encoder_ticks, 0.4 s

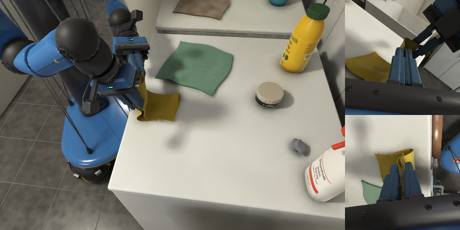R joints -23 24 101 14 -111 -106, 532 27 78, 12 29 -95, -68 -67 -29, 12. L joints -20 -26 125 -5 -15 -159, 472 81 101, 94 -31 -11, -27 -92 27, 2. Torso joints 642. Camera 902 -106 554, -48 31 -82, 60 80 -5
1789,2317,3200,2203,784,838,12,1825,1750,3468,1989,1878,239,2,642

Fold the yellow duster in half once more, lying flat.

1792,2308,3207,2206,782,840,44,1828,1749,3465,2000,1883,229,0,642
